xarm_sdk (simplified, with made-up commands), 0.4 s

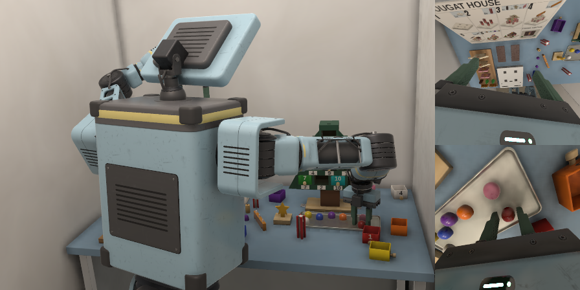R 512 -343 19, 1 1 -100, -9 -100 -1, 36. L 480 296 415, 0 0 -100, 0 -100 0, 110. Base. Camera -937 -794 765, 78 55 -28, 55 -83 -8
right.set_servo_cartesian([512.0, -342.6, 18.7, -179.7, -0.3, -5.1])
right.set_gripper_position(281)
left.set_servo_cartesian([479.6, 296.3, 415.2, 180.0, 0.0, 0.1])
left.set_gripper_position(850)
base.move(0.0, 0.0, 0.0)

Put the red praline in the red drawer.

right.set_servo_cartesian([512.1, -342.7, 18.6, -179.7, -0.3, -5.1])
right.set_gripper_position(235)
left.set_servo_cartesian([479.9, 296.5, 414.8, 180.0, 0.0, 0.1])
base.move(0.2, 0.0, 0.0)
